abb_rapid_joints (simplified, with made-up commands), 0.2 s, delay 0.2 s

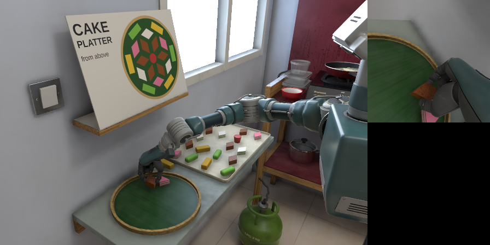R joints 72 38 -82 93 -131 61 -133, 631 -71 53, 0 0 -100, 97 25 0, 17, tips 14 25 124, 15 69 126, 6 44 66, -10 42 59, -21 40 54. Torso joints 628. Base. Camera 238 673 666, 31 -85 -42, -94 -34 1
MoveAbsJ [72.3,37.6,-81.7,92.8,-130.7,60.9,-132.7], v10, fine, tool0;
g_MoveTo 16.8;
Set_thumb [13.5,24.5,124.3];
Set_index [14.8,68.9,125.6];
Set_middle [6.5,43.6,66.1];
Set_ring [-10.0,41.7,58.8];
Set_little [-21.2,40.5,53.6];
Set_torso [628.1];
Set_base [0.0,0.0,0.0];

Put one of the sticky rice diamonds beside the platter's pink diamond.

MoveAbsJ [71.1,37.2,-82.1,92.0,-131.9,60.0,-131.9], v50, fine, tool0;
g_MoveTo 1.9;
Set_thumb [13.8,30.8,123.3];
Set_index [15.4,62.6,124.3];
Set_middle [6.5,43.7,66.1];
Set_ring [-10.1,42.0,58.4];
Set_little [-20.7,40.4,53.6];
Set_base [-0.1,0.2,0.0];
